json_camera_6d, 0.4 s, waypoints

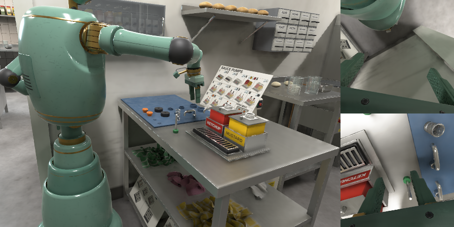R 122 -71 1127, 9 92 37, -39 -31 87, 45. L -623 95 1387, -6 94 33, -97 -13 22, 110. Base. Camera 1271, 5 -95 -32
{"right": {"position": [0.122, -0.071, 1.127], "rotation": [-0.917, 0.225, -0.330, -0.388, -0.307, 0.869], "gripper": 0.045}, "left": {"position": [-0.623, 0.095, 1.387], "rotation": [-0.250, 0.311, -0.917, -0.967, -0.134, 0.218], "gripper": 0.110}, "base": [0.000, 0.000, 0.000]}

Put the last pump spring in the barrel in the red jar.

{"right": {"position": [0.046, -0.062, 1.202], "rotation": [-0.880, 0.110, -0.462, -0.473, -0.299, 0.829], "gripper": 0.049}, "left": {"position": [-0.623, 0.095, 1.387], "rotation": [-0.250, 0.311, -0.917, -0.967, -0.134, 0.218], "gripper": 0.110}, "base": [0.000, 0.000, 0.000]}
